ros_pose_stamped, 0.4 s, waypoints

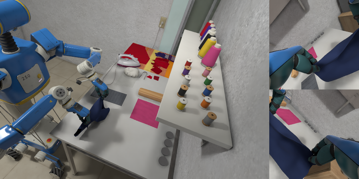R 545 -112 167, 9 0 -100, 100 1 9, 1, tips 14 35 125, 21 50 125, 4 52 126. L 552 96 169, 9 0 -100, -100 -1 -9, 0, tips 15 -38 126, 22 -52 126, 4 -51 126. Base. Camera 843 -543 917, -10 73 -68, 94 29 16
right_pose: {position: {x: 0.5453, y: -0.1123, z: 0.1672}, orientation: {x: 0.704, y: 0.709, z: 0.033, w: 0.031}}
right_gripper: {position: 0.0009}
right_thumb: {thumb_x: 0.0141, thumb_y: 0.0351, thumb_z: 0.1247}
right_index: {index_x: 0.0207, index_y: 0.0504, index_z: 0.1254}
right_middle: {middle_x: 0.0036, middle_y: 0.0515, middle_z: 0.1256}
left_pose: {position: {x: 0.5524, y: 0.0961, z: 0.1690}, orientation: {x: -0.709, y: 0.703, z: -0.035, w: 0.032}}
left_gripper: {position: 0.0000}
left_thumb: {thumb_x: 0.0154, thumb_y: -0.0378, thumb_z: 0.1255}
left_index: {index_x: 0.0217, index_y: -0.0515, index_z: 0.1260}
left_middle: {middle_x: 0.0040, middle_y: -0.0511, middle_z: 0.1263}
base: {forward: 0.0000, left: 0.0000, turn_left: 0.000}

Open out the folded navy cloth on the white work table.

right_pose: {position: {x: 0.5467, y: -0.1124, z: 0.1667}, orientation: {x: 0.705, y: 0.708, z: 0.031, w: 0.030}}
right_gripper: {position: 0.0003}
right_thumb: {thumb_x: 0.0167, thumb_y: 0.0537, thumb_z: 0.1183}
right_index: {index_x: 0.0198, index_y: 0.0394, index_z: 0.1206}
right_middle: {middle_x: 0.0042, middle_y: 0.0457, middle_z: 0.1227}
left_pose: {position: {x: 0.5538, y: 0.0964, z: 0.1682}, orientation: {x: -0.710, y: 0.702, z: -0.032, w: 0.030}}
left_thumb: {thumb_x: 0.0172, thumb_y: -0.0589, thumb_z: 0.1179}
left_index: {index_x: 0.0199, index_y: -0.0378, index_z: 0.1205}
left_middle: {middle_x: 0.0045, middle_y: -0.0441, middle_z: 0.1225}
base: {forward: 0.0000, left: 0.0001, turn_left: 0.000}
